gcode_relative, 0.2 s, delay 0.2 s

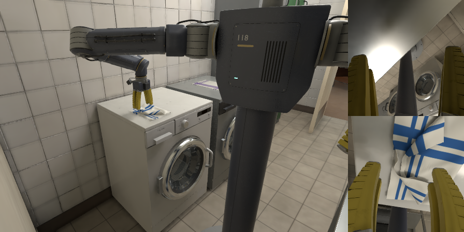R -67 -629 903, 0 0 -100, -99 11 0, 80. L 465 249 1171, 0 0 -100, 56 -83 0, 110. Camera 789 111 1319, -78 -48 -40, -52 85 -1

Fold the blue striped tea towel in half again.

T1 G91 G1 X-7.4 Y2.2 Z2.7 A0.0 B0.0 C8.2 S79.6
